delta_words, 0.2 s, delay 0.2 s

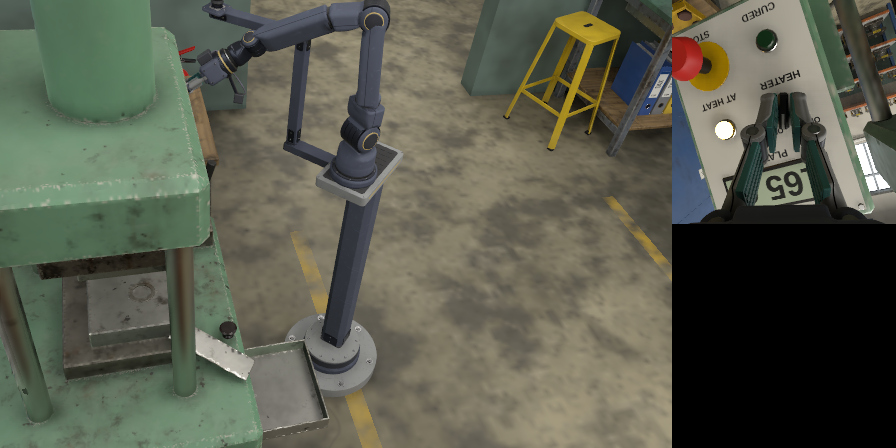R -274 947 1437, -79 57 -24, 9 -27 -96, 11. Camera 2154, 9 68 73, 99 -13 0

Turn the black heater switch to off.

R left 2 near 1 tipaway 36 ccw 25 tipleft 10 close 11
